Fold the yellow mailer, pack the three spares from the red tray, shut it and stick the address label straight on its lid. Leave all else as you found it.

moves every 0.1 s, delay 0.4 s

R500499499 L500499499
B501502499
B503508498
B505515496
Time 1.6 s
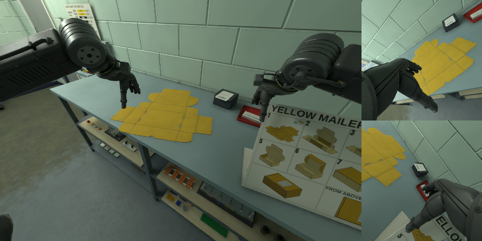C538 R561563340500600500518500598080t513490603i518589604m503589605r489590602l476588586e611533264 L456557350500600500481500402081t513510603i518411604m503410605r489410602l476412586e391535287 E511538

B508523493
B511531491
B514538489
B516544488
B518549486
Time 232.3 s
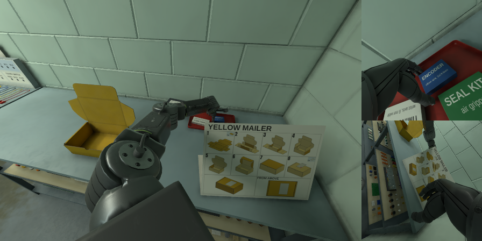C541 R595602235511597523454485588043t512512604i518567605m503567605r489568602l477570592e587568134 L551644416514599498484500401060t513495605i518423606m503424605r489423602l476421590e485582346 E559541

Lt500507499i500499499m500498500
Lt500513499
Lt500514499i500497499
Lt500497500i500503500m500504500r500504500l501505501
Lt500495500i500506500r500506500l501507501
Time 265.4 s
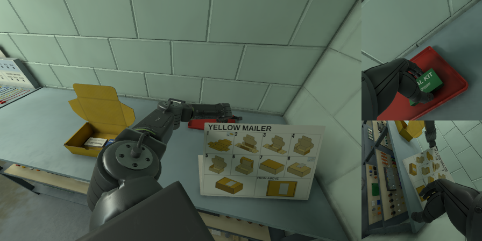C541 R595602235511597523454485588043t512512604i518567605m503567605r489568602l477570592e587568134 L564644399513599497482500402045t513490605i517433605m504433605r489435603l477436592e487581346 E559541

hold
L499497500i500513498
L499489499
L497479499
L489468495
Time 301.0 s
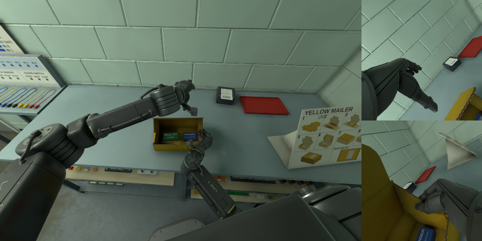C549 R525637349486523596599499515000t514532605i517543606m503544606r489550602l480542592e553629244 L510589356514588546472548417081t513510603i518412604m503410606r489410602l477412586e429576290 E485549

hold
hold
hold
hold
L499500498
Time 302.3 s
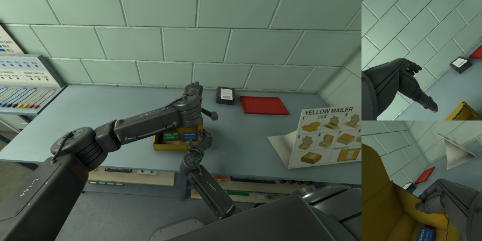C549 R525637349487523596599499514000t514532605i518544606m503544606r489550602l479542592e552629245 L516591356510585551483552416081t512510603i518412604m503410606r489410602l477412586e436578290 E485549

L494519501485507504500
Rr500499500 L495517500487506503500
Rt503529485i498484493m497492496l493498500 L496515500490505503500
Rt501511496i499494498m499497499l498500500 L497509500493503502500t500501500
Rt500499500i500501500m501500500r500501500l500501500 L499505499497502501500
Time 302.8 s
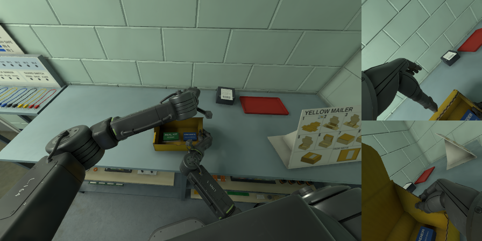C549 R525637349487523596599499514000t514534605i518543606m507544606r490546601l479543592e552629244 L513599357509594534473535410081t512510603i518412604m503410606r489410602l477412586e434576290 E485549

Rt500499500i500501500m502501500r500502500l499502500 Lt500503499
Rt500499500i500504501m501502500r500503500l499504500 Lt500503499
Rt500499499i500504500m500503499r500504500l499503500 Lt500503499
Rt500496499i500504499m500506500r500507501l498508500 L499499499t500503499
Rt499490499i500512500m499511500r500510501l498511500
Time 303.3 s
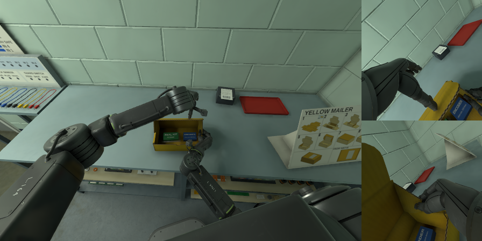C549 R525637349487523596599499514001t514531605i518544606m507545606r490546601l480544592e552629244 L512603357508597524468525409081t513509604i518412604m503410606r489410602l477412586e433576290 E485549

Rt499490500i500513500m498509500r500510501 Lt500503499
Rt499494500i500510500m498507500r499507501l499506500
Ri500504499m498503500r499503500l499505500
Rm498501500r499499500
R500499497r500498500
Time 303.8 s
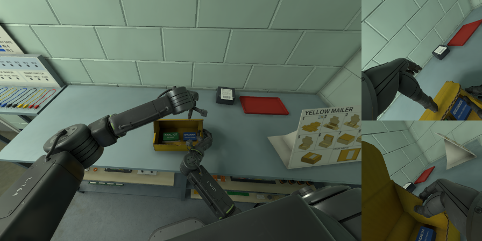C549 R526637349487523596599500514022t513521605i518556606m506556605r490559602l478556592e552629244 L512603356508597524468525409081t513511603i518412604m503410606r489410602l477412586e433576290 E485549

R501497486e506500492 Lt500501500
R504493472t500499500i500501500m500501500r500501500l500501500e512498481
R508489458499498500500r500501500
R513487453497495499500t500498500i500502500m500503500r500502500l500503500
R518490465494490497500t500496500i500504500m500505500r500504500l500504500
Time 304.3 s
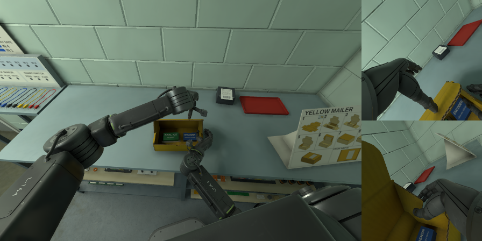C549 R526637346487523596599500514025t513521604i518558605m504558606r489558602l477560592e553629243 L512603356508597524468525409081t513512603i518412604m503410606r489410602l477412586e433576290 E485549

R522493482491486495500t500498500i500502500m500503500r500502500l500502500e540487478
R525496498489483494500t500494500i500506500m500506500r500506500l500506500e544486491 Lt501500500
R525498505488482493500t500498500i500502500m500502500r500502500l500502500e548485501
R524498508489481493500t500493500i500507500m500506500r500507500l500506500
R523498509489481493500t500498500i500502500m500501500r500502500l500501500
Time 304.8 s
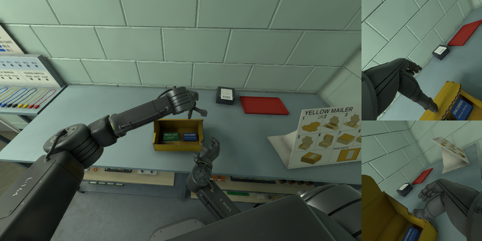C549 R532633333476532592596498526032t513517604i518562605m504562606r489562602l477564592e566625230 L512603357508597524468526409081t512511603i518412604m503410606r489410602l477412586e433576291 E485549

R523498510488481493500t500493500i500506500m500506500r500506500l500506500
R522498511488481493500t500498500i500501500m500502500r500501500l500501500
R519498512489481493500t500493500i500506500m500507500r500506500l500504500e554463531
R517499514489481492500t500498500i500502500m500502500r500502500l500501500
R514501517490480492500t500493500i500507500m500506500r500507500l500504499
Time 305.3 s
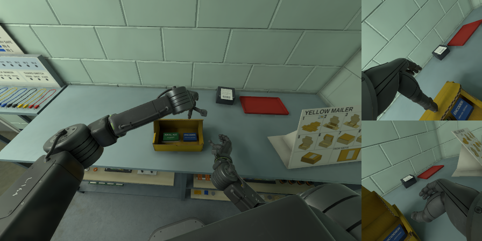C549 R541634336458549577586495550043t512511605i518568605m504567606r489568602l477570592e588617233 L512603357508597524468525409081t513511603i518412604m503410606r489410602l477412586e433576290 E485549

R512502519491480491500t500498500i500502500m500502500r500502500 Lt500499500
R508503522492480491500t500493500i500507500m500507500r500507500l499507497
R505504524492480491500t500497500i500503500m500503500r500503500l499504499
R502505527493479491500t500492500i500507500m500507500r500507500l499507497
R500505529494479491500t500496500i500503500m500503500r500503500l500503499
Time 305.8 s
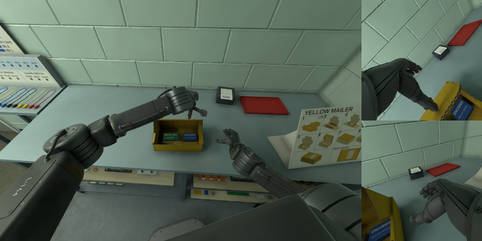C549 R548635343445566551565496576058t512504605i518575605m504575606r489575602l477576591e608600247 L512603357508597524468525409081t513510603i518412604m503410606r489410602l477412586e433576290 E485549

R497506531495479490500t500493500i500506500m500507500r500507500l500505498 Lt500499500
R495507533496479490500t500497500m500504500r500504500l500504498
R492508534496479490500t500496499i500504499m500505499r500505500l500504498
R491508533497479491500t500497499i500503499m500504499r500503500l500503498 Lt501499500
R488508531497478492500r500503500l500503498 Lt501499500
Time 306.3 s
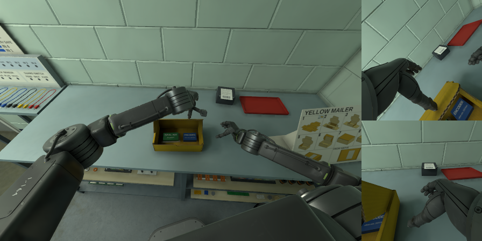C549 R548638353442577528541497591074t512496605i518583606m503582606r489583602l477582589e614587266 L512603356508597524468525409081t513509603i518412604m503410606r489410602l477412586e433576290 E485549

R485508529498477493500 Lt501499500
R481509526498477495500t501498499i500501499m500502500r500502500l499503498
R478509522498477497500t501499500i499500500m500501500r501500500l499503499
R474509517499477500500t500499500i500501500r500501500l499503498 Lt501500500
R471509512499477503500i500501500
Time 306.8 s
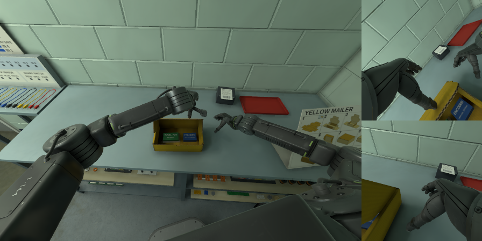C549 R545643367447585506509499600080t512491604i518588605m503588605r489589602l477585588e608583283 L512603356508597524468525409081t513507603i518412604m503410606r489410602l477412586e433576290 E485549

R469510508499477505500
R468510503499478506500l500500501
R471508494500481506500
R476508485500486505500l500501500
R484506480
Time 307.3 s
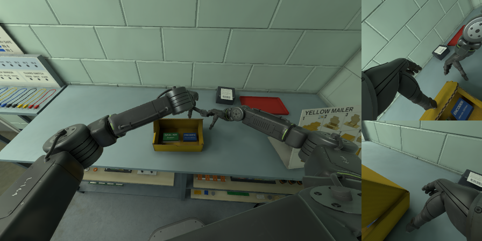C549 R533648374448584483472502596080t512490603i518589604m503589605r489590602l476587586e596587295 L512603356508597524468525409081t513506603i518412604m503410606r489410602l477412586e433576290 E485549

R491503481500497501500l500502499
R496502486
hold
hold
Lt499500500
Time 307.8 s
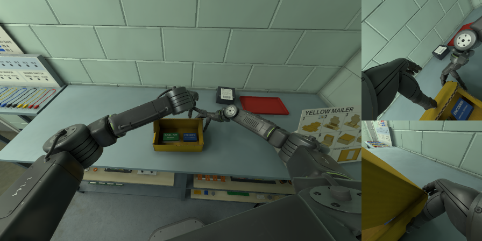C549 R525651368447581475457500590080t512490603i518589604m503589605r489590602l476588585e591593296 L512603356508597524468525409081t514506604i518412604m503410606r489410602l477412586e433576290 E485549

hold
Ri500499500
hold
R499498498 L499499498
R498498498
hold
L499499498t500501500
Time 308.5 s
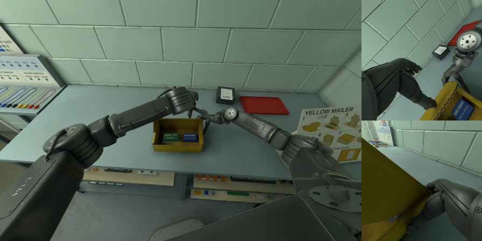C549 R525651367447581474457500590080t512490603i518588604m503589605r489590602l477588585e591593295 L512603356508597524468525409081t513505604i518412604m503410606r489410602l477412586e433576290 E485549

hold
hold
Lt501501500
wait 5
Lt501502499
hold
hold
Lt501501500
hold
hold
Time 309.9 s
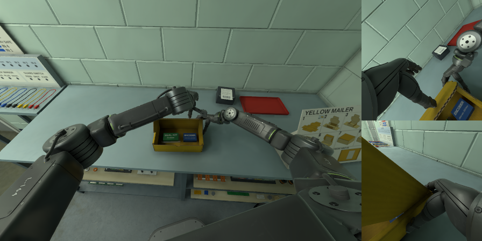C549 R525651367447581474457500590080t512490603i518589604m503589605r489590602l477588585e592593295 L512603356508597524468525409081t514505603i518412604m503410606r489410602l477412586e433576290 E485549

hold
Lt500501500
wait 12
L500505491499501500500
L500511483498503501500
L500521475496503502500
L500528472494502502500
L500534472493501502500e498514494
L500538474492500503500e499514494
L499541477492500503500e501515494
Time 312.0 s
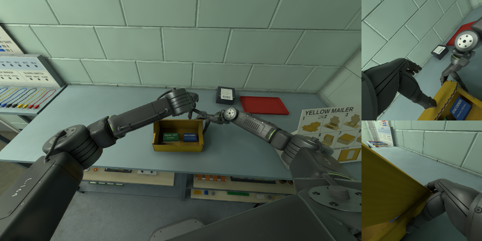C549 R525651367447581474457500590080t512490603i518589604m503589605r489590602l477588585e591593295 L512606353508597522466524409081t513504604i518412604m503410606r489410602l477412586e431578289 E485549

L499543480492500503500
L499543483493500503500
L499544486493500503500
L500544488493500503500
L499544491494500502500
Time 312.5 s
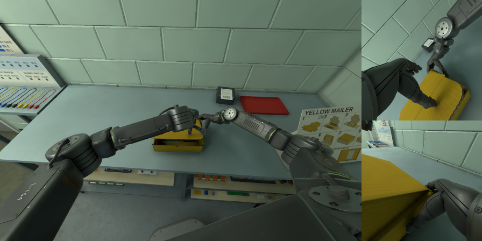C549 R525651367447581474457500590080t512490603i518589604m503589605r489590602l477588585e591593295 L512623341504599511464511407081t513504604i518412604m503410606r489410602l477412586e431584286 E485549

L500536493499500500500e504514492
L499526495506500498500
L498516497513500495500
L497515498518500493500i500501500m501502500r500502500l500501501
L496516501520500492500t501501500
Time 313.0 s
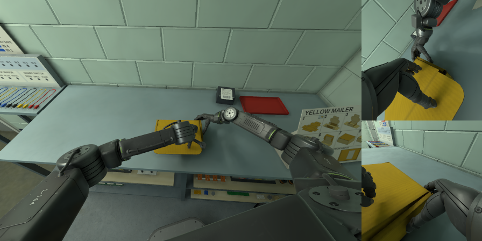C549 R525651367447581474457500590080t512490603i518589604m503589605r489590602l477588585e591593295 L512640337500600501464501407081t513505604i518412604m503410606r489410602l477412586e434592283 E485549

L496516503521500491500t500498502i500502501m500504501r500502500l500502501
L495516505522500491500t500498502m500506501r500504500l500503502
L495515506521500492500t500496502m500507501
L495512505515500495500t500493501i499502500m500502500
Lt499482503i499506502m500502501
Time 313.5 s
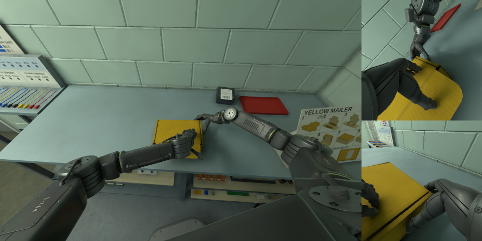C549 R525651368447581474457500590080t512490603i518589604m503589605r489590602l477588585e591593296 L512646338510596526465528410081t513508603i518414605m504411605r489412602l477413586e430600277 E485549

L497508504504499499500t499469503i499511503m500504501
Lt499470501i500513502m500506500
Lt499476501i500511502
Lt499478501m500506500
Ri501496502 L499505501497500501500t499485501i500506501m500503500e501496505
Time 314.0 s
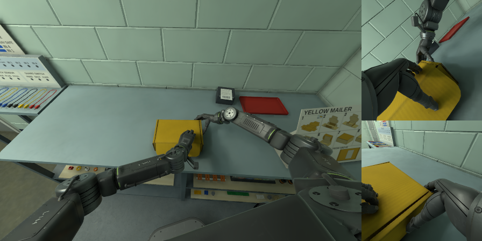C549 R525651368447581475457500590080t512490603i517590604m503589605r489590602l477588585e591593297 L511648340516589542467545417078t514505605i518415605m504414605r489415602l477416588e428607271 E485549

L500503500493500503500t499498500i500501500m500499500r500498500l500498499e502490511
Ri502494502 L501501499488500505500t499508498i500495498m500496500r500495500l500496498
Ri502492503 L502498498484500507500t499510498
L502491496481500508500t499509498i501496499m500498501
Ri501494502 L502483493480500508500t498506498i502497499
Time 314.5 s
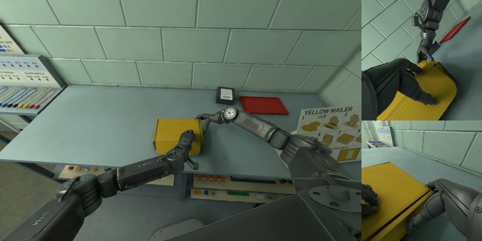C549 R525651368447581475457500590080t512490603i517593602m503589605r489590602l477588585e591593296 L511648339516589542468545416074t514501605i517416606m504414605r489415602l477416588e428605272 E485549

Ri501494502 L501471485484501506500i502497499
L501461476489501504500t499500500e494478514
Ri500499500 L499460471t500498501i500499500e491482509
Ri500499500 L498465473497500502500
Ri500499500 L499477482498500501500
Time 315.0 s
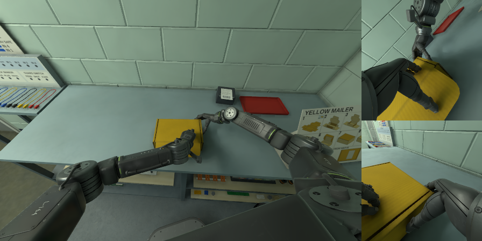C549 R525651367447581474457501590080t512490603i518587605m503589605r489590602l477588585e591593295 L512644337507598519465520408081t513513602i518411604m503409605r489410602l477412586e430597279 E485549

Ri500498500
Lt500499500
Ri499496501
Ri499495502
Ri499494502
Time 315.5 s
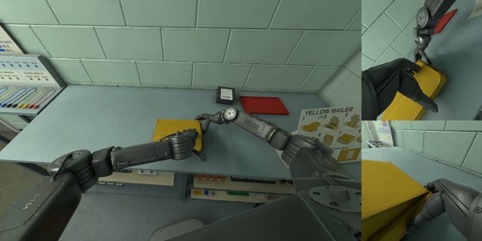C549 R525651367447581474457500590080t512490603i518585605m503589605r489590602l477588585e591593295 L512631327504599512464512407081t512511603i518411604m503410605r489410602l477412586e427592281 E485549

Ri499496501
Ri500499500
Ri500504499
Ri500505498
Ri500507498
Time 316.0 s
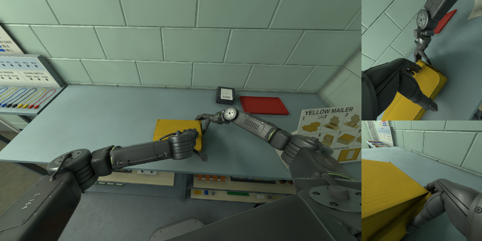C549 R525651367447581474457500590080t512490603i517581606m503589605r489590602l477588585e591593295 L512631327504599511464512407081t512510603i518411604m503410605r489410602l477412586e427592281 E485549

hold
hold
hold
Ri500501500
hold
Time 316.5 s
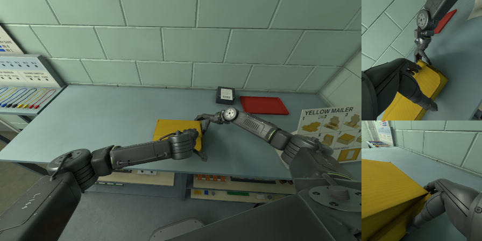C549 R525651367447581474457500590080t512490603i517587605m503589605r489590602l477588585e591593295 L512631327504599511464512407081t512510603i518411604m503410605r489410602l477412586e427592281 E485549

hold
L496497497503501498500
L493495496508501496500
L489492493513502494500
L486490492517502492500
L485489490519503491500
L484488490521503491500
